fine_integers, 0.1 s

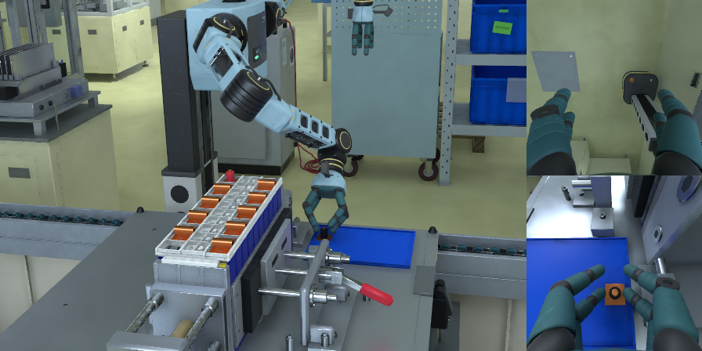R 377 -416 45, 0 -71 -71, -100 0 0, 23, tips 18 -20 131, 19 20 131, -19 20 131, -19 -20 131. L 370 343 337, 0 0 -100, 0 -100 0, 112, tips 19 66 131, 19 -66 131, -19 -66 131, -19 66 131. Base. Camera 666 -2009 734, -25 91 -33, 97 25 -3
37716,-41560,4454,17573,-17623,7295,2321,1849,-1967,13083,1857,1974,13120,-1857,1972,13072,-1857,-1993,13076,37046,34272,33714,31404,13,-28,11170,1856,6611,13104,1857,-6616,13100,-1857,-6616,13100,-1857,6613,13101,0,0,0

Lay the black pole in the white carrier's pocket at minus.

37717,-41566,4461,17571,-17619,7287,1546,1849,-1574,13084,1857,1482,13120,-1857,1579,13072,-1857,-1601,13076,37029,34259,33723,31411,17,-12,11170,1856,6611,13104,1857,-6616,13100,-1857,-6616,13100,-1857,6614,13101,0,0,1
